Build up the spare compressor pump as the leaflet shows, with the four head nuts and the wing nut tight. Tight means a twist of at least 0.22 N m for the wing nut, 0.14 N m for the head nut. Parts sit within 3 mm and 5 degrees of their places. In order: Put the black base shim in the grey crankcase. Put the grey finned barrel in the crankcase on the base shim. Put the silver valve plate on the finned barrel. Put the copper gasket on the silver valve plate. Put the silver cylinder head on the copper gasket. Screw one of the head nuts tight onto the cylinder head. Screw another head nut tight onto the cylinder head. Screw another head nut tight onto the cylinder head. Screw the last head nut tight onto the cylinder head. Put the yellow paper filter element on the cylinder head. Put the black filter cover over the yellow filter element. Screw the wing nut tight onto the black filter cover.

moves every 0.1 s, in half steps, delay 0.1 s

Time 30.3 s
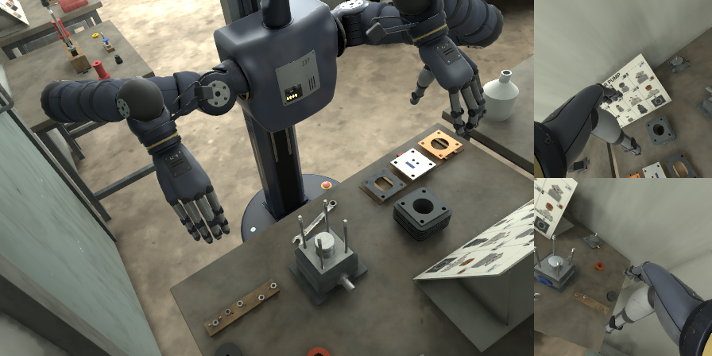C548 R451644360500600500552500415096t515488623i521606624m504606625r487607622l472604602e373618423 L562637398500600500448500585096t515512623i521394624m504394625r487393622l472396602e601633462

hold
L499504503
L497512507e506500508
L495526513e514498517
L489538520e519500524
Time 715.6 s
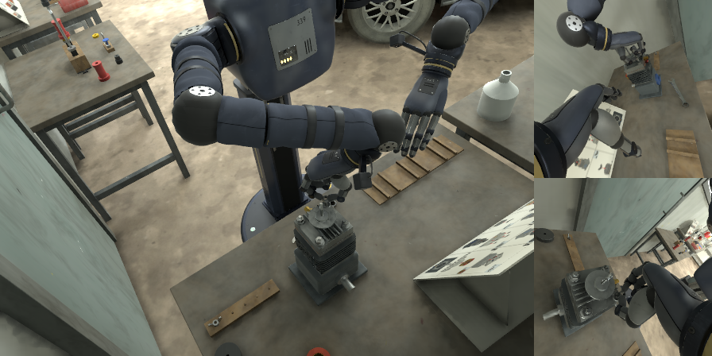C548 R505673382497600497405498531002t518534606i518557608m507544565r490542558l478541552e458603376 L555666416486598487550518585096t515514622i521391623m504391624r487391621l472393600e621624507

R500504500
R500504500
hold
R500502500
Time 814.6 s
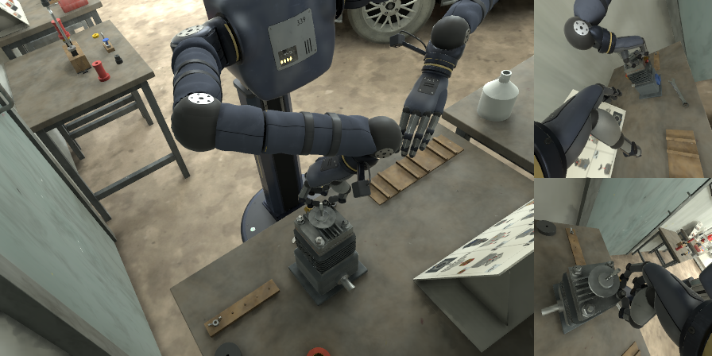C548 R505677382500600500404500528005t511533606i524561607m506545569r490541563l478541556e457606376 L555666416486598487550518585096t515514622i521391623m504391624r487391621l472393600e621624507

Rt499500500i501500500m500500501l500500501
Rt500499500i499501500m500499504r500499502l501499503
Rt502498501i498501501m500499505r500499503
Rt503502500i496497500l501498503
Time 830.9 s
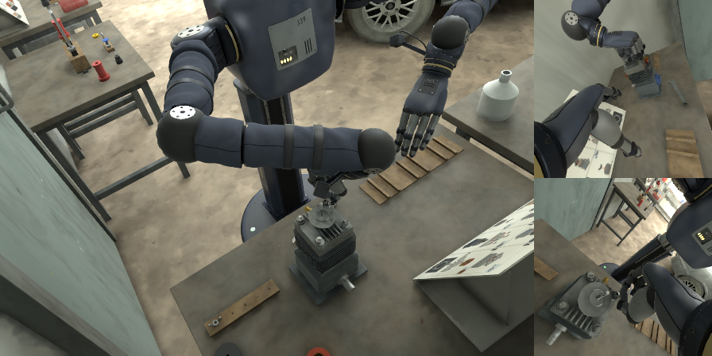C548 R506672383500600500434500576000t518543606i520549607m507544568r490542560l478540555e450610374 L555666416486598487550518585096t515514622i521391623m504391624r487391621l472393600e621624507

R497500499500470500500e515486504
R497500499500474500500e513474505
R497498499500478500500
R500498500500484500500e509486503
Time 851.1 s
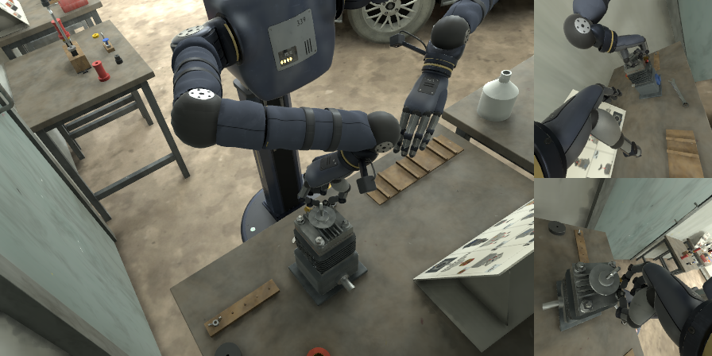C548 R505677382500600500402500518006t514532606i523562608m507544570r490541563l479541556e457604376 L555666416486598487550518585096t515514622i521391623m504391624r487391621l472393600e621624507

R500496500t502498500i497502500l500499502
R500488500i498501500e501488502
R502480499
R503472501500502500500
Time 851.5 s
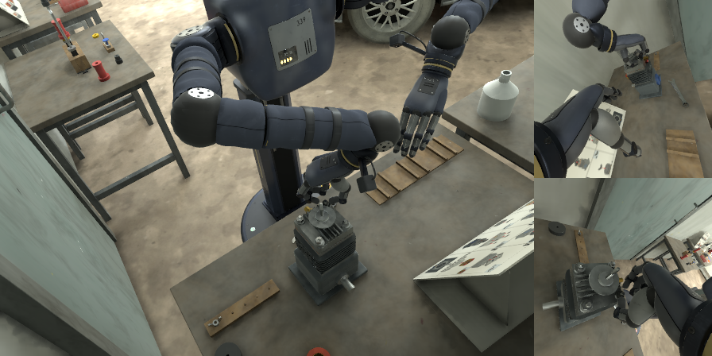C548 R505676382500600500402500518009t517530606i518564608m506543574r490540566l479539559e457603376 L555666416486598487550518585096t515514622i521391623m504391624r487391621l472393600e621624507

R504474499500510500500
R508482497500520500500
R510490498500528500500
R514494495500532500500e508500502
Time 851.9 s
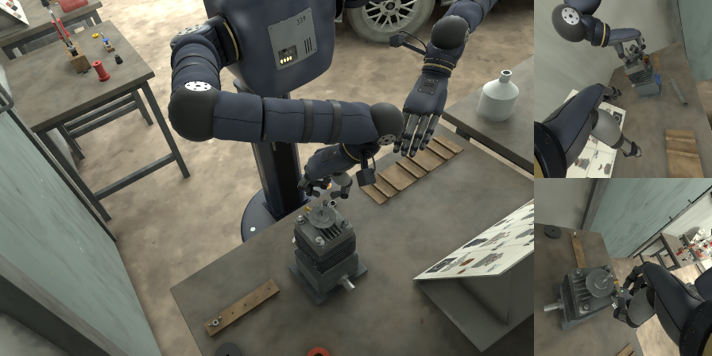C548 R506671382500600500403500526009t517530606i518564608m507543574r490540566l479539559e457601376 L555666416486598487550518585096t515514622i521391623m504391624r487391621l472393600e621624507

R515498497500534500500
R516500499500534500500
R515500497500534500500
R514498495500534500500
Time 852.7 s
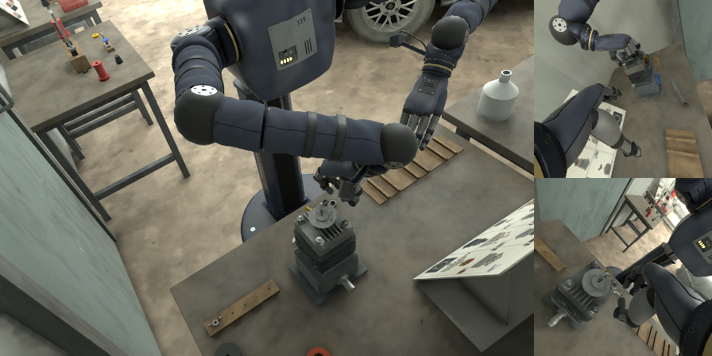C548 R512670380500600500429500570009t517530606i518564608m507543574r490540566l479539559e459603376 L555666416486598487550518585096t515514622i521391623m504391624r487391621l472393600e621624507

R508500487500534500500
R508500487500534500500e492500498
R508500487500534500500
R506500488500534500500
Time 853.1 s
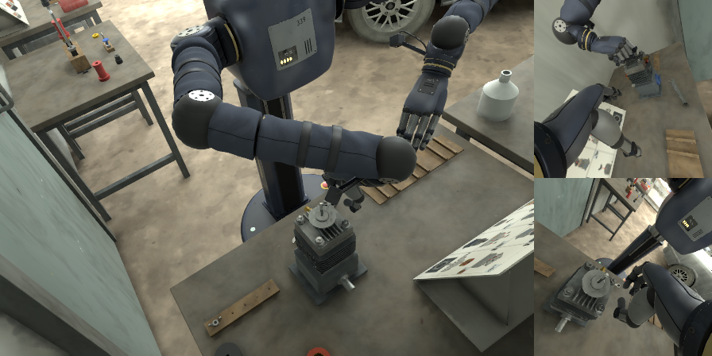C548 R514670377500600500450499586009t517530606i518564608m507543574r490540566l479539559e458604376 L555666416486598487550518585096t515514622i521391623m504391624r487391621l472393600e621624507

R506500488499534498500
R505500487499534498500
R503500486500534500500e482500498
R500502486500534500500
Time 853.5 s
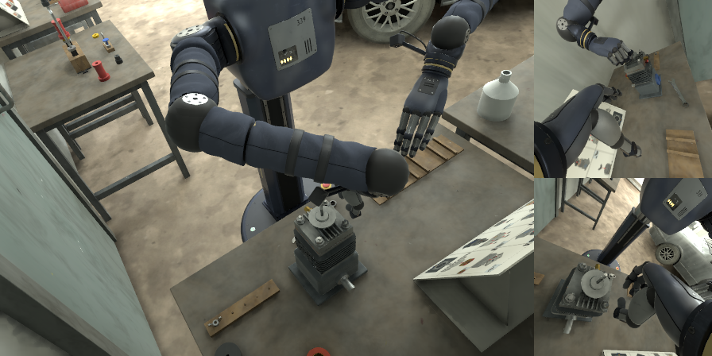C548 R516670374500600500474500596009t517530606i518564608m507543574r490540566l479539559e454606375 L555666416486598487550518585096t515514622i521391623m504391624r487391621l472393600e621624507

R499502484500534500500
R497502485500534500500
R495500486499534498500e470496499
R494500487499534498500
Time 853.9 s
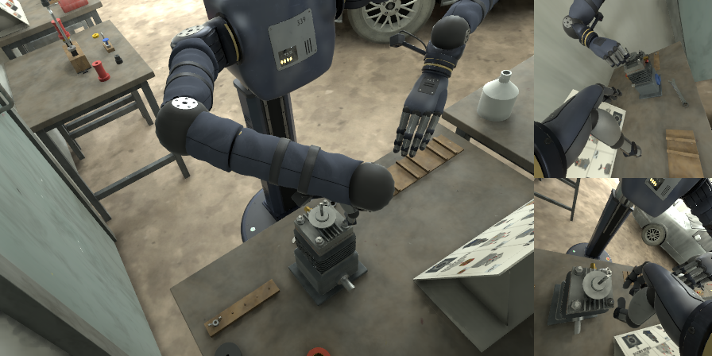C548 R516670371499600500500500600009t517530606i518564608m507543574r490540566l479539559e450606374 L555666416486598487550518585096t515514622i521391623m504391624r487391621l472393600e621624507

R495500486500534500500
R496504488500534500500
R497512492502526499500
R498522494500514500500e483524497
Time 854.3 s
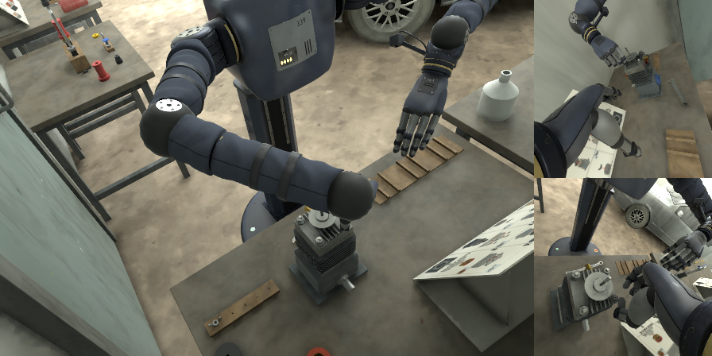C548 R515670368500600500525500597009t517530606i518564608m507543574r490540566l479539559e443606374 L555666416486598487550518585096t515514622i521391623m504391624r487391621l472393600e621624507

R499526496
R499522498
R500514500
R500506500
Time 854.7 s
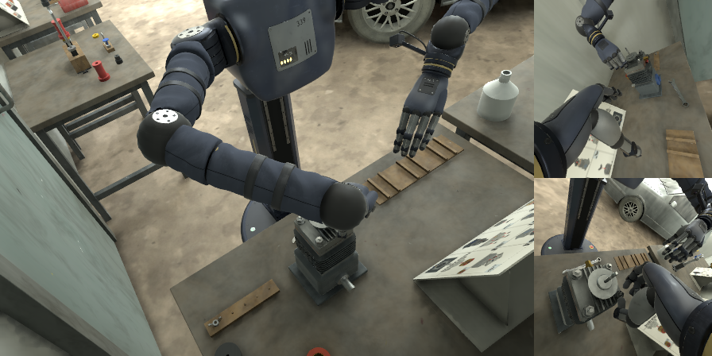C548 R514675367500600500531500595009t517529606i518564608m507543574r490540566l479539559e441610374 L555666416486598487550518585096t515514622i521391623m504391624r487391621l472393600e621624507

hold
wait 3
R501502502
R504504502
hold
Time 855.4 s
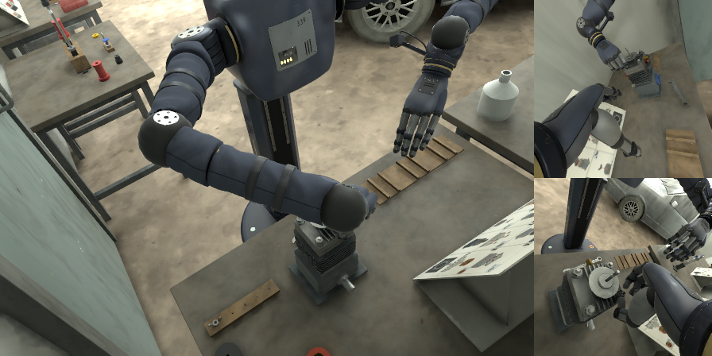C548 R515676367500600500531500595009t517529606i518564608m507543574r490540566l479539559e441611374 L555666416486598487550518585096t515514622i521391623m504391624r487391621l472393600e621624507

hold
hold
Rt500504500i500496500
Rt500505500i500495500
Ri500495500
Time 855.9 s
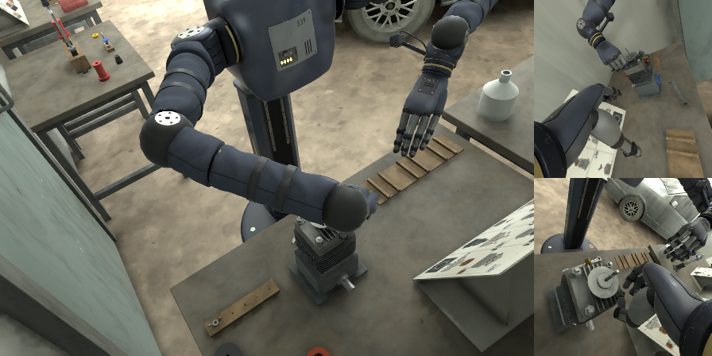C548 R515677367500600500531500595008t517530606i518564608m507543574r490540566l479539559e442611374 L555666416486598487550518585096t515514622i521391623m504391624r487391621l472393600e621624507

Ri500495500
Rt500497500i500495500
Ri501495500
Rt500500499i500498498
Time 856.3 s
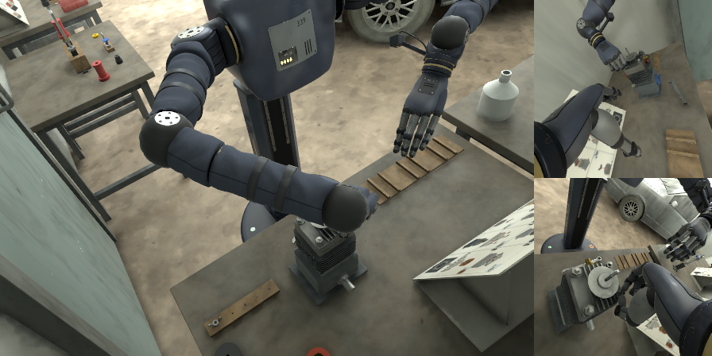C548 R515677367500600500531500595002t517533606i518558608m507543574r490540566l479539559e442611374 L555666416486598487550518585096t515514622i521391623m504391624r487391621l472393600e621624507

Rt501504498i501497497m500500498r500500498l500500499
Rm500500497r500500497l500500498
Rt501504499i501496498m500500497r500500497l501500497
Ri501494498m500500497r500500497
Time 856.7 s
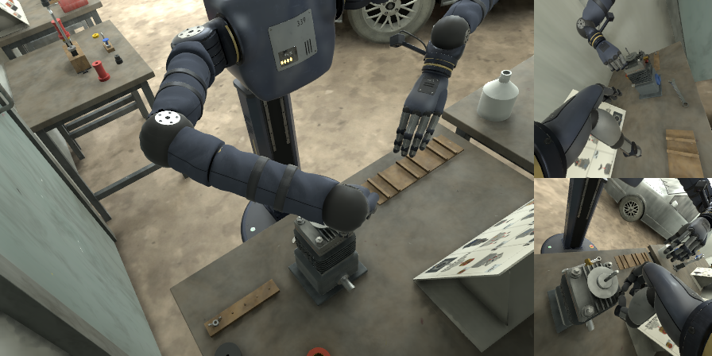C548 R515677367500600500531500595002t518533606i519557608m507544572r490540564l479539558e442611374 L555666416486598487550518585096t515514622i521391623m504391624r487391621l472393600e621624507

Rt500504498i501494497m500500497l501501498
Rt500506497i501493496m500500497r500501497l500501498
hold
Rt501507497i502491496m500500497r500501498l500501498
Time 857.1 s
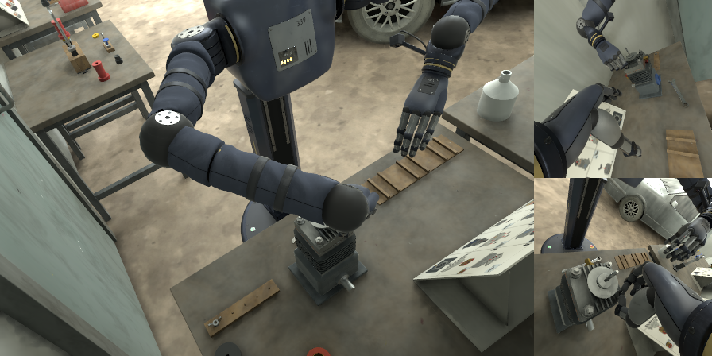C548 R515676367500600500531500595001t517534606i519557608m507544568r490541560l479540555e442611374 L555666416486598487550518585096t515514622i521391623m504391624r487391621l472393600e621624507

hold
Rt501508496i501490495m500500497r499501498l500501498
hold
Rt501509495i501490494m500501498r500501498l500501498
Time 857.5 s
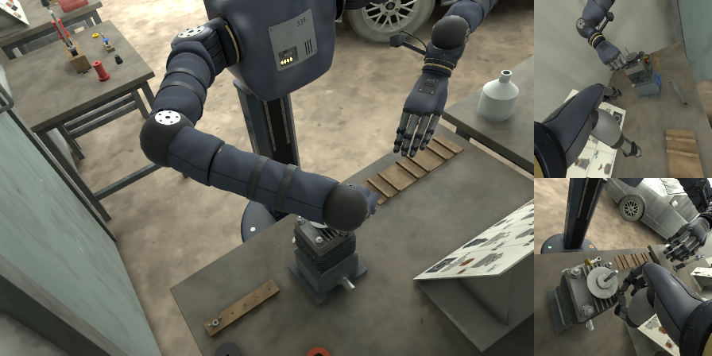C548 R515676367500600500531500595001t517534607i518557608m507544565r490542558l479541553e442611374 L555666416486598487550518585096t515514622i521391623m504391624r487391621l472393600e621624507

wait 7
Rt501506497i501496497m500500501r500500501l500500501
Rt500499500i500504500m500500502r500499502
Rt499498500i501505500m500500503r500499503l500499502
Rt496498500i504503500m500500503l501499502
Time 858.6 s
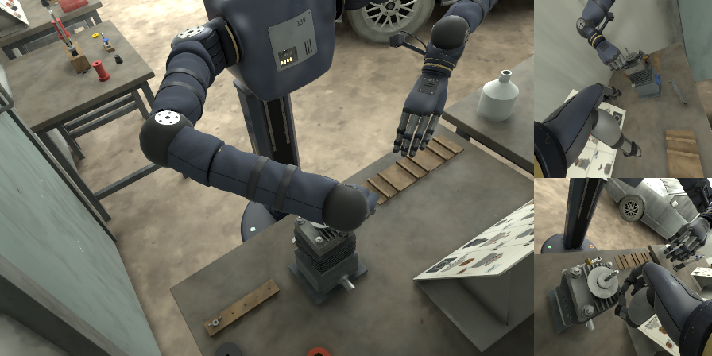C548 R515677367500600500531500595003t517534606i519558608m507545565r490542558l478542552e442611374 L555666416486598487550518585096t515514622i521391623m504391624r487391621l472393600e621624507

Rt492500500i507500500r500500502
Rt491501500i508497500m500500502l500500502
Rt494502500i505496500r500500502
Rt500505499i500494499m500500502l500500501
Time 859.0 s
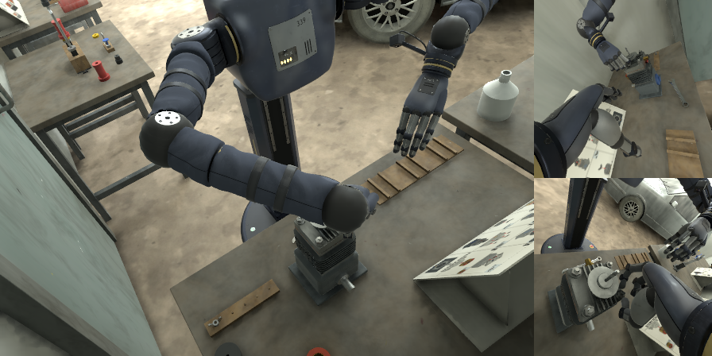C548 R515677367500600500531500595003t508533606i527559608m507544568r490542561l479541555e442611374 L555666416486598487550518585096t515514622i521391623m504391624r487391621l472393600e621624507

Rt505510498i495490497
Rt508512496i494488495
Rt509508497i495490495
R499502498500502500500r500500501l500500501
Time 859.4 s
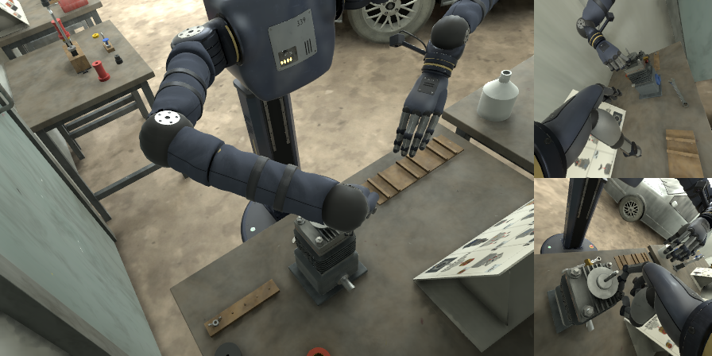C548 R515676368500600500531500595000t509537607i527554609m507544569r490542562l479541555e442611374 L555666416486598487550518585096t515514622i521391623m504391624r487391621l472393600e621624507

hold
Ri494491493m500500501
Rt509508495
R497502499
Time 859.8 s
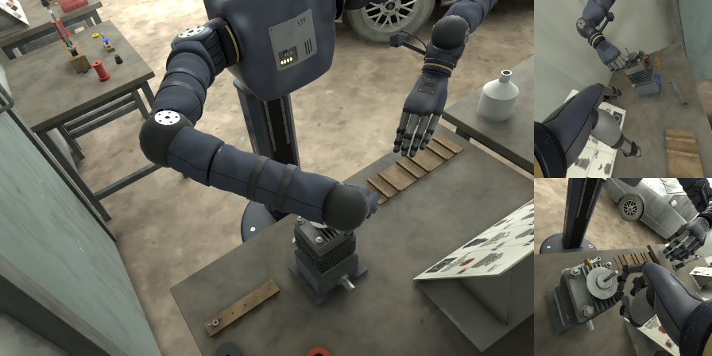C548 R515676368500600500532500595000t510537607i526555609m507544570r490542563l478541556e442611374 L555666416486598487550518585096t515514622i521391623m504391624r487391621l472393600e621624507

Rt510509494
hold
hold
Rt505498499i495502499
Rt505497499i496505499
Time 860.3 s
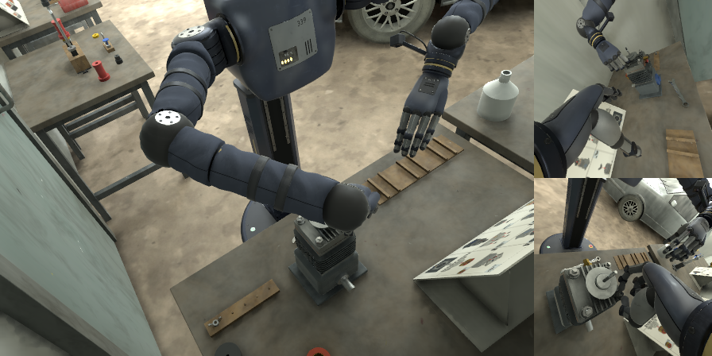C548 R516676368500600500532500595000t511536607i525555609m507544570r490542563l478541556e442611374 L555666416486598487549518585096t515514622i521391623m504391624r487391621l472393600e621624507

Rt504496500i497506500
Rt500498500i502504501
R498498501t495500500i504500500
Rt493501500i506497500
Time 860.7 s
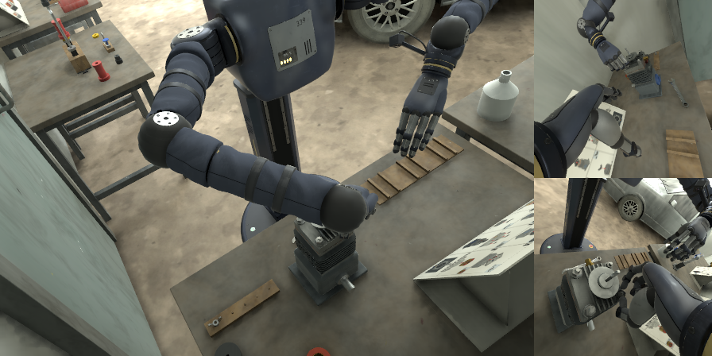C548 R515677367500600500532500595006t514532607i523561609m507544570r490542563l478541556e441611374 L555666416486598487550518585096t515514622i521391623m504391624r487391621l472393600e621624507

Rt494502500i505497500
Rt498504499i501495499
Rt504508498i497492497
Rt507511497i493489495
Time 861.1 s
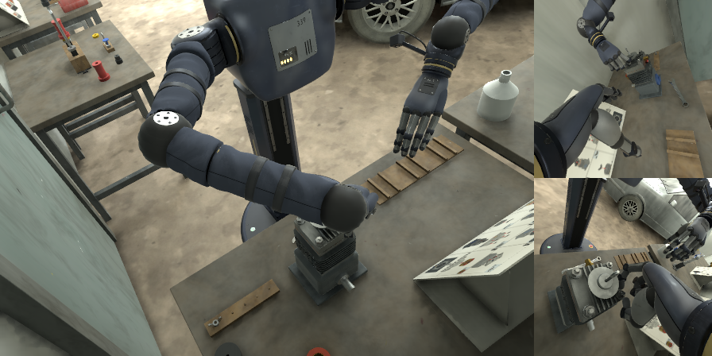C548 R515676367500600500532500595000t508535606i527556608m507544570r490542563l478541556e441611374 L555666416486598487550518585096t515514622i521391623m504391624r487391621l472393600e621624507

Rt509508498i495491496
Rt509508497
Ri497491494
Rt508509495i494491493
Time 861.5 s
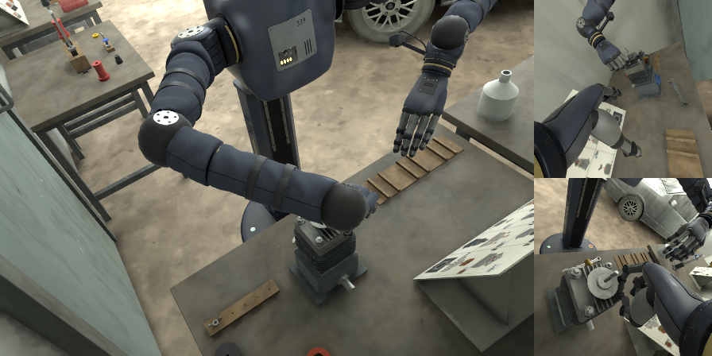C548 R515676367500600500532500595000t510536607i527554609m507544570r490542563l478541556e441611374 L555666416486598487550518585096t515514622i521391623m504391624r487391621l472393600e621624507

hold
Rt510509495i496490493
Ri497490494
Rt510510494i497490493
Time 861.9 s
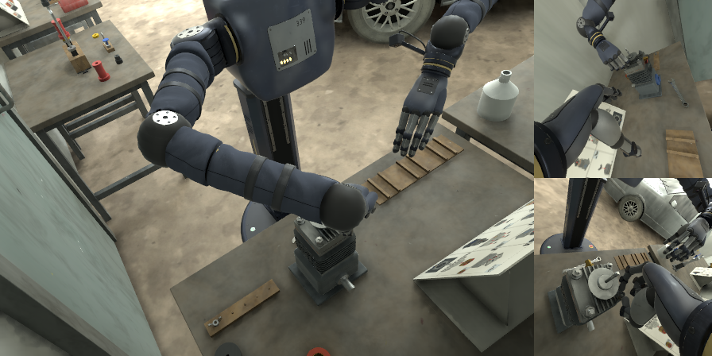C548 R515676368500600500532500595000t510535607i525555609m507544570r490542563l478541556e441611374 L555666416486598487550518585096t515514622i521391623m504391624r487391621l472393600e621624507

hold
R496504498500500500500t502500499i499500499
Rt501499499i498503499
R494502499t500498499i499505499
